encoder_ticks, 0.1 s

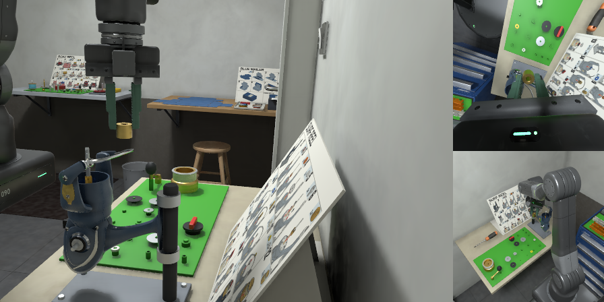R joints 15 29 88 0 63 -131, 493 -181 258, 0 0 -100, 90 44 0, 25. Torso joints 471. Base. Camera 747 -768 373, -13 96 -25, 99 15 5
2215,2374,3045,2049,2769,561,25,471,0,0,2048

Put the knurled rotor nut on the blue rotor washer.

2289,2370,2998,2050,2822,374,19,471,0,0,2048
